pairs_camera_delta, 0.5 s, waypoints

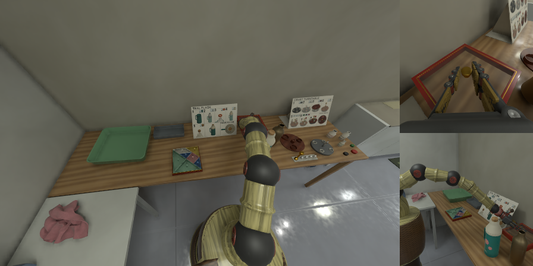R 499 -110 1270, 57 -14 81, 74 50 -44, 29. Base. Camera 1780, 0 -66 -75

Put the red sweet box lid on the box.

position x=-4 y=-117 z=-141 rotation rx=+0.2 ry=+0.1 rz=-0.1 grip=-29 | base forward=+0 left=+0 turn_left=+0.0
